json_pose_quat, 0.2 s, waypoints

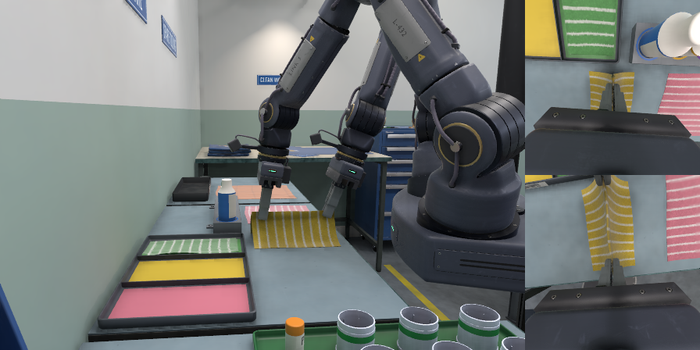R 319 23 66, 33 12 -94, 34 -94 0, 2. L 457 77 63, 14 5 -99, 34 -94 0, 2. Base. Camera 213 890 291, 29 -94 -16, -96 -29 0
{"right": {"position": [0.319, 0.023, 0.066], "rotation": [0.032, -0.969, -0.171, -0.174], "gripper": 0.002}, "left": {"position": [0.457, 0.077, 0.063], "rotation": [0.013, -0.982, -0.172, -0.074], "gripper": 0.002}, "base": [0.000, 0.000, 0.000]}

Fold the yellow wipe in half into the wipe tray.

{"right": {"position": [0.319, 0.023, 0.083], "gripper": 0.003}, "left": {"position": [0.458, 0.077, 0.080], "gripper": 0.004}}
